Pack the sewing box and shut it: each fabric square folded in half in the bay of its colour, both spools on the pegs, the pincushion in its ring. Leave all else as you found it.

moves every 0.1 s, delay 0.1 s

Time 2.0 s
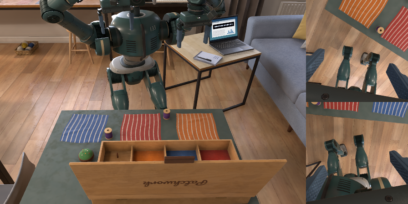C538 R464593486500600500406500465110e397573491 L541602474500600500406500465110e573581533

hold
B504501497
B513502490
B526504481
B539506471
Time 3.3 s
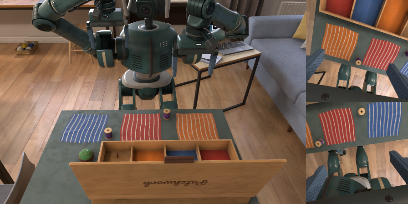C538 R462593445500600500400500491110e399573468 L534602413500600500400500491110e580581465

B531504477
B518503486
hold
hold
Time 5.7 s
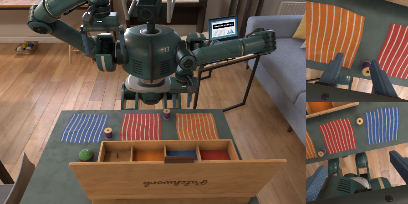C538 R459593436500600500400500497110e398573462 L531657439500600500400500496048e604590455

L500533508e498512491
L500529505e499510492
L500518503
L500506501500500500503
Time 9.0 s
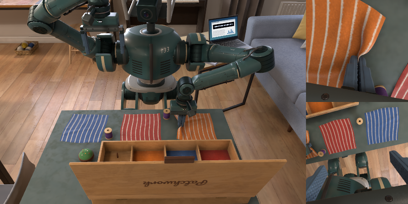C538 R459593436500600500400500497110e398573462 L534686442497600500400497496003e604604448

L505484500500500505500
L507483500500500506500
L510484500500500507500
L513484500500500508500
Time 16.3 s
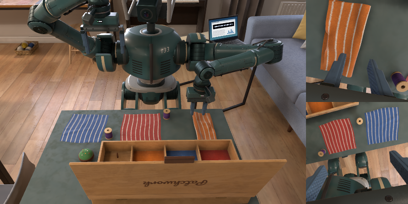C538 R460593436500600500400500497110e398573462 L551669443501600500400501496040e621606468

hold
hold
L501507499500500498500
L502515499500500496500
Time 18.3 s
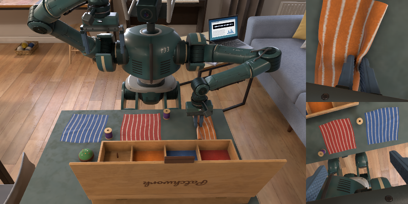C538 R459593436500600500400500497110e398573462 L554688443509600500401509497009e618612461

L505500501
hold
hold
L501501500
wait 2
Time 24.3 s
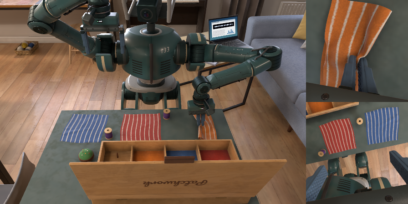C538 R460593436500600500400500497110e398573462 L557685443513599500401513497007e619611463

L503474500501500495500
L502471499501500493500e491480496
L501466497500500492500
L499464496500500492500
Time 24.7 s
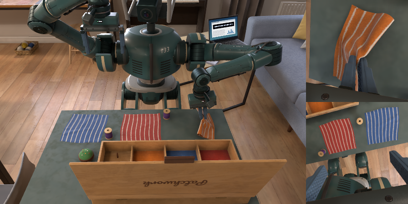C538 R460593436500600500400500497110e398573462 L558674443520598501402520497007e618605463

L498465494500500493500
L497469493501500494500
L495475491501500496500
L491480488500500497500e485484492
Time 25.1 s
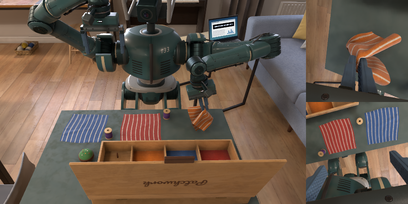C538 R459593436500600500400500497110e399573462 L557659440530595501405530497007e612596461

L488484486
L486487485500500498500
L485491484500500498500
L486493486
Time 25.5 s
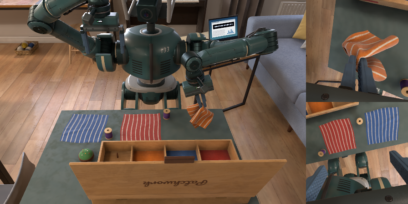C538 R459593436500600500400500497110e398573462 L553652435533594501406533497007e606591457

L492496491
L497499497
hold
L500500500
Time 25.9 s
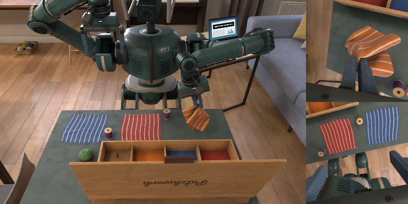C538 R459593436500600500400500497110e398573462 L549650431534594501406534497007e601589453

hold
hold
hold
hold
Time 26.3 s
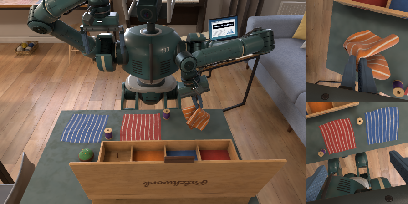C538 R460593436500600500400500497110e398573462 L549650431534594501406534497007e601589454

hold
hold
hold
hold
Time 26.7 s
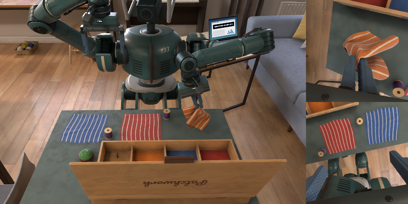C538 R459593436500600500400500497110e398573462 L549650431534594501406534497007e601589454

hold
hold
hold
hold
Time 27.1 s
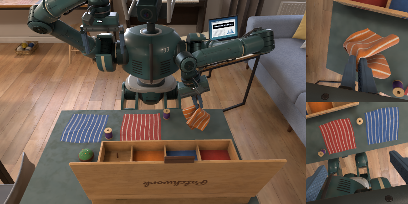C538 R459593436500600500400500497110e398573462 L549650431534594501406534497007e601589454

hold
hold
hold
hold
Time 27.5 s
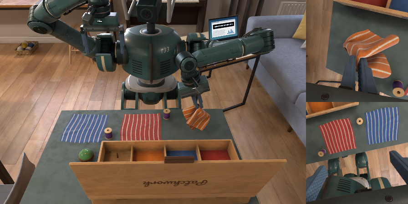C538 R459593436500600500400500497110e398573462 L549650431534594501406534497007e601589454

hold
hold
hold
hold
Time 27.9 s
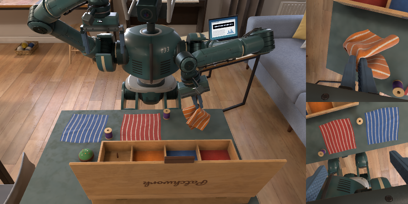C538 R459593436500600500400500497110e398573462 L549650431534594501406534497007e601589454

hold
hold
hold
hold
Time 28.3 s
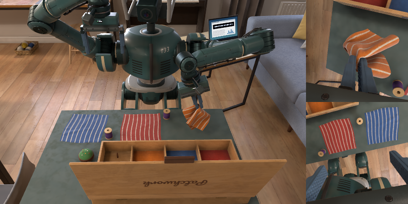C538 R459593436500600500400500497110e398573462 L549650431534594501406534497007e601589454

hold
hold
hold
hold
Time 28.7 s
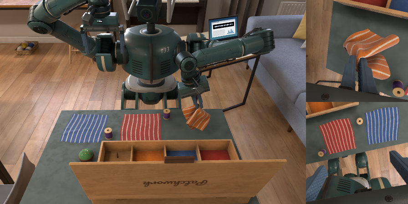C538 R459593436500600500400500497110e398573462 L549650431534594501406534497007e601589454

hold
hold
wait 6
L500500499
L498497494
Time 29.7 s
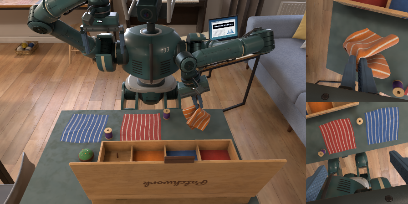C538 R459593436500600500400500497110e398573462 L549650431534594501406534497007e601589454

L495495489
L494494486
L494494485499500501500
L493495484
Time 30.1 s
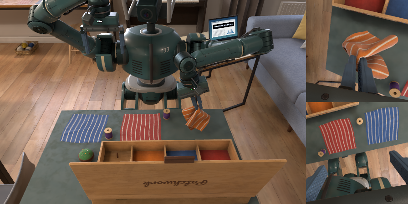C538 R459593436500600500400500497110e398573462 L547648427534594501406534497007e599589452

L493495483
L493496482e489496494
L492496481499501501500
L491496480
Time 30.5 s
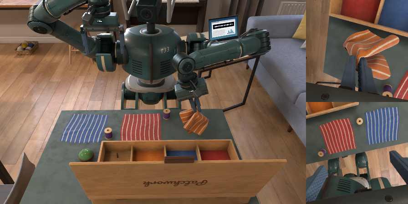C538 R459593436500600500400500497110e398573462 L545646420533594501406533497007e595588449

L490497479
L490498477499500501500
L490498476
L489498475498500501500
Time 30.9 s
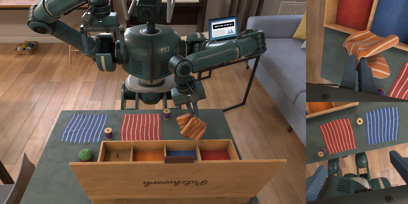C538 R459593436500600500400500497110e398573462 L541645411532595499405532497007e590588446

L488499474
L488501472498501501500
L488503470
L488505468498501502500e479505490
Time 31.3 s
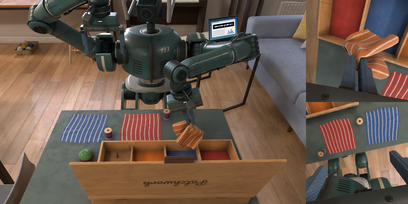C538 R459593436500600500400500497110e398573462 L536645400531595498405531497007e583590441

L488509467
L488511469498500501500
L487513473498500501500
L486513480498501502500
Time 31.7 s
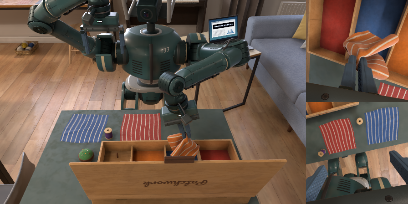C538 R459593436500600500400500497110e398573462 L531648386529596496404529497007e573593436

L485514485
L483516490499500501500
L482519493499500501500
L482520496
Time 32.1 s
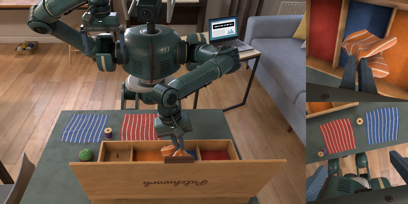C538 R460593436500600500400500497110e398573462 L525654379527596494404527497007e565598433

L482518497500500501500
L482516498500500501500
L483514498
L485512499500500501500
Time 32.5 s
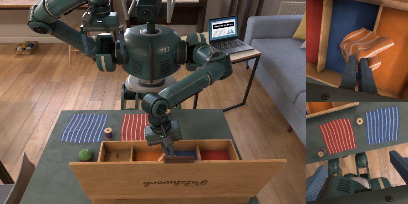C538 R459593436500600500400500497110e398573462 L517661378526596494403526497007e559603431

L485511500
L485510500499500501500
L485509501499500501500
L486508500
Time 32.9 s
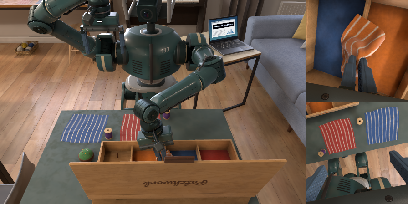C538 R459593436500600500400500497110e398573462 L511666378525597494403525497007e554606430

L488507500500500501500
L492505500
hold
hold
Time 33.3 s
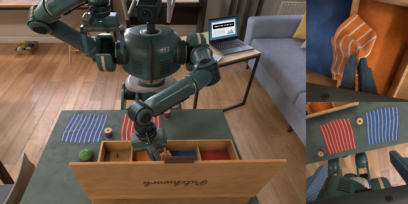C538 R459593436500600500400500497110e398573462 L506669378524597494403524497007e550608429

hold
L498502500
L495505500
L492508500500500501500
L491509500
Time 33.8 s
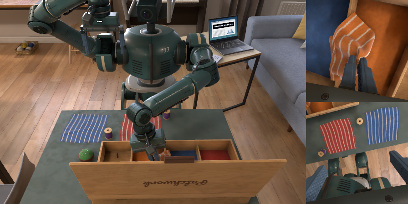C538 R460593436500600500400500497110e398573462 L505670378524597493403524497007e549609429

L490510500500500501500
L489511500500500501500
L489511500500500501500
L490510500500500501500
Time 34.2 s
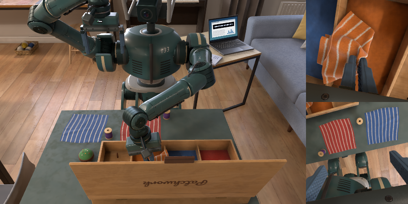C538 R459593436500600500400500497110e398573462 L500674377522597494403522497007e545612429

L492509500500500501500
L494507500500500501500
L497504501
hold
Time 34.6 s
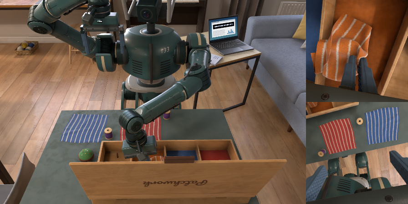C538 R459593436500600500400500497110e398573462 L497678378521598494402521497007e542615429

L500500500
hold
L500499500500500501500
L500493500500500503500
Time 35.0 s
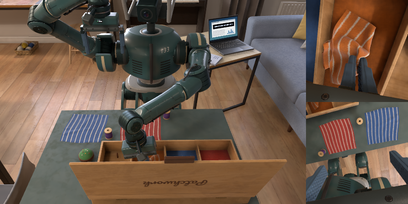C538 R459593436500600500400500497110e398573462 L497679378521598494402521497007e542615429

L500486499500500505500
L499483499501500507500
L498481500501500508500
L498480500501500509500
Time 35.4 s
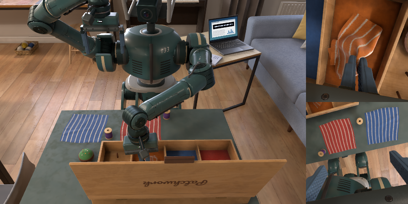C538 R459593436500600500400500497110e398573462 L496673377513599494401513497007e546612429

L497479499500500511500
L496478499500500513500
L495477500501500514500e519491501
L492477500501500516500
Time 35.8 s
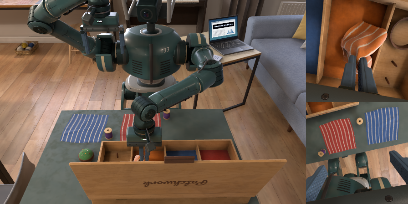C538 R459593436500600500400500497110e398573462 L495664377496600494400496497007e553609429

L491478499501500517500
L491482499501500517500
L491487499501500516500
L491491500501500514500
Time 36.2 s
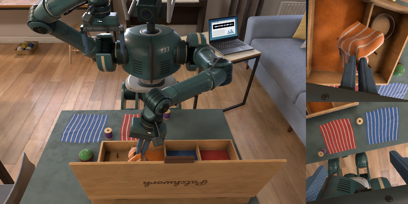C538 R460593436500600500400500497110e398573462 L491655377472596496404472497007e561608429

L493493499501501513500
L494495500501501512500
L495497500501501511500
L495497500501500510500
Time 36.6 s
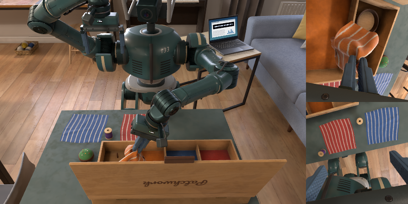C538 R459593436500600500400500497110e398573462 L488653377455589497411455497007e567611429

L496498500501500508500
hold
L499500500500500502500
hold
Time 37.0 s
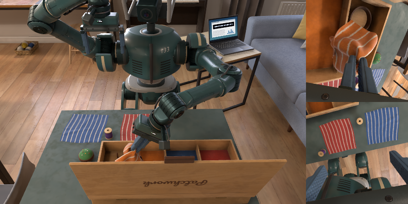C538 R460593436500600500400500497110e398573462 L487652377447585498415447497007e570614429

hold
hold
hold
hold
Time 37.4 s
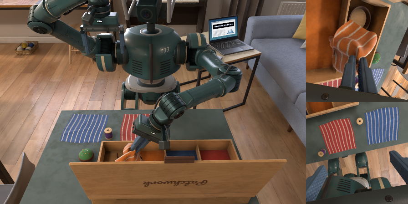C538 R459593436500600500400500497110e398573462 L487652377447584498416447497007e570615429

L499500501
hold
hold
hold
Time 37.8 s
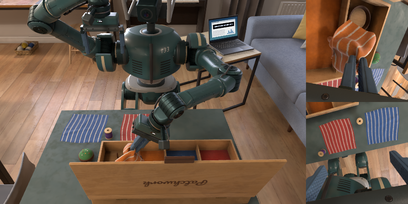C538 R459593436500600500400500497110e398573462 L487652377447585498416447497007e570615429

hold
hold
hold
hold
